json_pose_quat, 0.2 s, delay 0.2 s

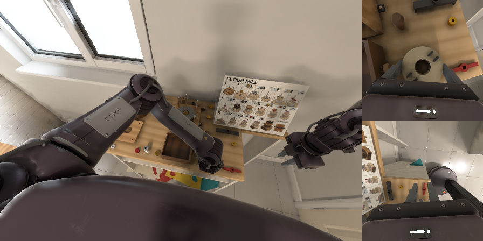R 365 -341 212, 0 0 -100, -99 -17 0, 26. L 378 -89 34, 44 -15 -88, -32 -95 0, 102. Base. Head 12 56. Camera 125 12 718, 54 12 -83, 22 -98 0
{"right": {"position": [0.365, -0.341, 0.212], "rotation": [0.001, 0.764, -0.646, -0.002], "gripper": 0.026}, "left": {"position": [0.378, -0.089, 0.034], "rotation": [0.039, 0.957, -0.160, 0.238], "gripper": 0.102}, "base": [0.000, 0.000, 0.000], "head": [0.218, 0.977]}

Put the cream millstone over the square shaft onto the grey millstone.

{"left": {"position": [0.378, -0.079, 0.115], "rotation": [0.045, 0.954, -0.184, 0.234], "gripper": 0.091}}
